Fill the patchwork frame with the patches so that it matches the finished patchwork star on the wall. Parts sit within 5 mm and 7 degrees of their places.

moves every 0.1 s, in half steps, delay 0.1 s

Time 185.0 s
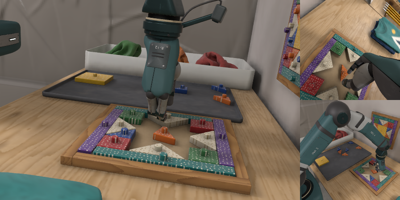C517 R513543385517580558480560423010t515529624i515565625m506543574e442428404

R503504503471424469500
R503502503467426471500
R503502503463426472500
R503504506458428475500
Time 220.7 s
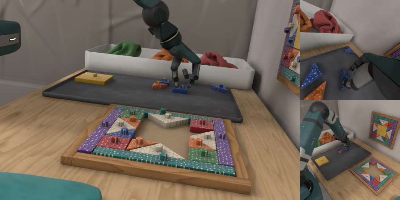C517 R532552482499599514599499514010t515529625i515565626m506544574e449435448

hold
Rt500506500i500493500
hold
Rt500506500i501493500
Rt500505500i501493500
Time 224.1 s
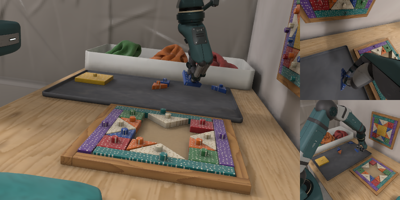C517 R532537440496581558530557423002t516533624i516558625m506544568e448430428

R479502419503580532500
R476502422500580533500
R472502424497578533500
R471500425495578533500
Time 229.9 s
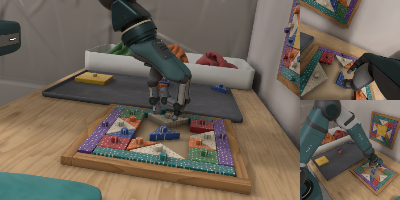C517 R513545386503599514586505449011t515528624i515565625m507544575e435422409

R499514504487486496500
hold
R501500501500500500500
hold
R500500500
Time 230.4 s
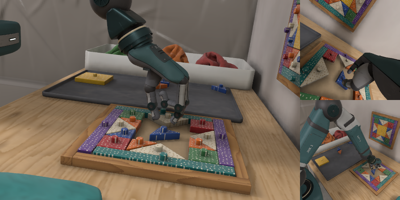C517 R513547387505600506590498457011t515528624i515565625m507544575e437422409

hold
R500508500
R501520499
R501526499
R501522499
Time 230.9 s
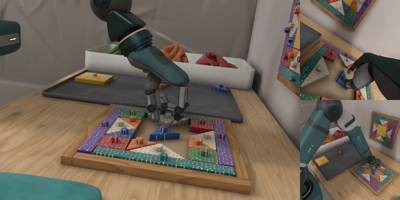C517 R513549387505600506590498457011t515528624i515565625m507544575e438424409

R500514500
hold
hold
Rt500505500i500495500
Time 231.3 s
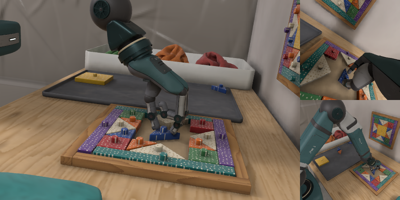C517 R514552387505600506590498457011t515528624i515565625m507544575e440425408

hold
Rt500505500i500495500
Rt500502500
Rt501503499i501496499m500500499
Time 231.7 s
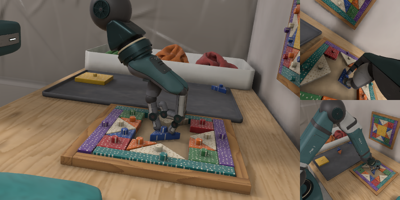C517 R513552387505600506590498457005t515532625i515561626m507544575e440425408

Rm500500497
Rt500503499
Rm500500497
Rm500500497
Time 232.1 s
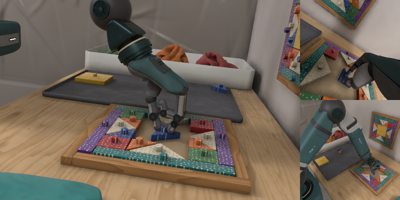C517 R513552387505600506590498457003t516533624i516560625m507544572e440425408

Rm500500497
R501498499
R503492500
R501482501t500503499i500497499
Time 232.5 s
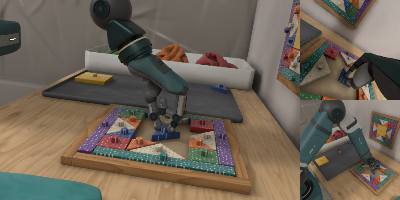C517 R514552386505600506590499457003t515533624i516559625m507544569e440425408

R500468503
R499462501
R499474499
R500490500
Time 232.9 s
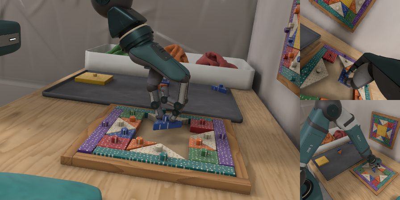C517 R514546387505600506590498457002t515534624i516559625m507544569e436422409

R500498500
hold
R503498500
R513492504499496501500
R530486508496490502500
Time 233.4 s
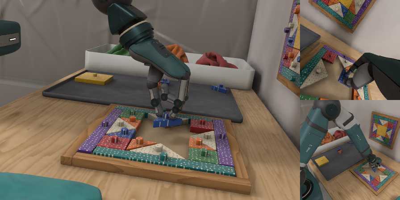C517 R514545387505600506590498457002t515534624i516559625m507544569e435422410

R558490520492480503500
R577504529489474503500
R564528525492480503500
R533546514496488502500
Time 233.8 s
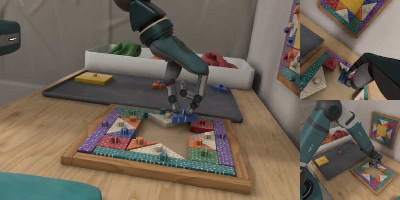C517 R524544390502600502595499468002t515534624i516559625m507544569e440424411

R509544502
R500532500
R497516500
hold
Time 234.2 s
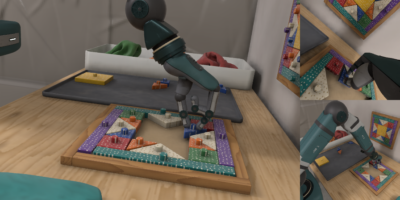C517 R528551391501600499596499473002t515534624i516559625m507544569e446430410

R500502500500500500500
hold
hold
R511504502
R520504505500498500500
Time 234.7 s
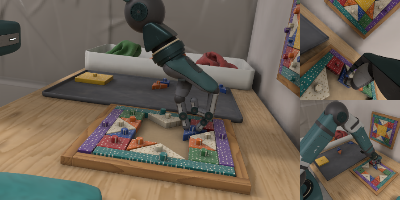C517 R528552391502600499596498473002t515533624i516558625m507544569e446431410

R517504505
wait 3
Rt500502500i500499500
Rt501500500i500500501
Rt500498500i500502500
R500504500t500496500i500504500
